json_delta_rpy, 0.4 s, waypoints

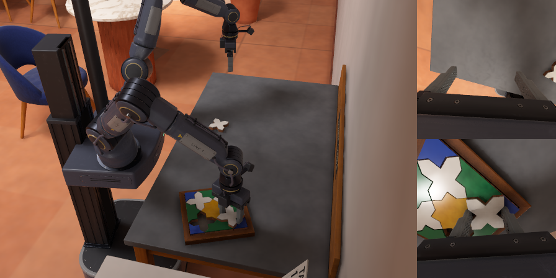R 476 -369 40, 0 0 -100, 86 -52 0, 55. L 424 417 163, 1 1 -100, 6 -100 -1, 110. Base. Camera 530 -1277 1044, -10 79 -61, 99 10 -3

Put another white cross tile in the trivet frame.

{"right": {"position": {"x": 0.7, "y": -0.1, "z": 0.1}, "grip": 0.60}, "left": {"position": {"x": 0.0, "y": -0.1, "z": 0.0}, "grip": 0.99}}
